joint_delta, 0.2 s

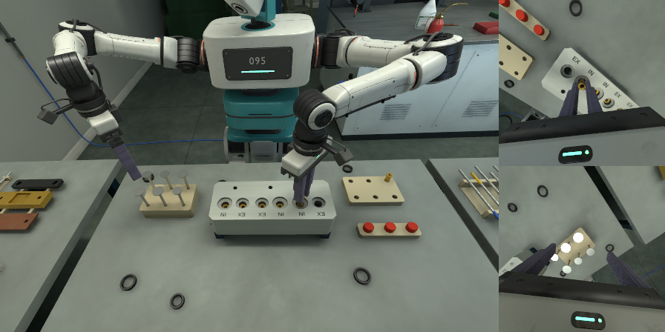R joints 135 64 -125 105 -71 92 -100, 419 -356 227, 0 0 -100, -71 -71 0, 128. L joints 106 32 -103 98 -77 84 -65, 463 128 157, 0 0 -100, 78 -63 0, 17. Torso joints 347. Base. Camera 861 58 664, -70 -11 -71, -9 99 -7

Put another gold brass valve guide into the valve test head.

L487500493504486486503483 B500500500
